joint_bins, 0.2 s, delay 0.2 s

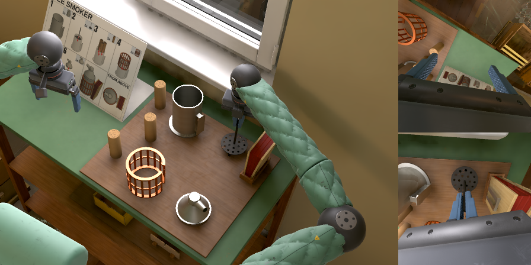R joints 98 45 -91 94 -85 94 -130, 837 -242 927, 0 -1 -100, 0 -100 1, 6. L joints 91 53 -60 122 -72 115 -107, 596 237 1091, 0 0 -100, 0 100 0, 110. Torso joints 504. Camera -221 -411 2320, 57 16 -81, 33 -94 5

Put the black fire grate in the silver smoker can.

133 126 132 126 131 134 129 0 128 128 128 128 128 128 128 255 128
